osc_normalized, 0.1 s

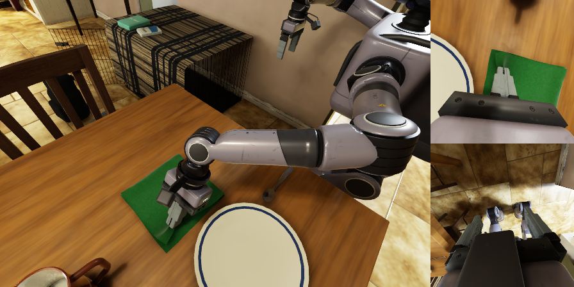R 403 18 889, 0 0 -100, 0 -100 0, 94. L 216 798 794, -1 45 -89, 100 4 1, 2. Camera 39 888 1278, 42 -51 -75, -73 -68 6

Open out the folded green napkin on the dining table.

[0.000, 0.000, 0.000, 0.000, 0.000, 0.000, -1.00, 0.051, -0.001, 0.101, 0.016, -0.008, -0.022, 1.00]
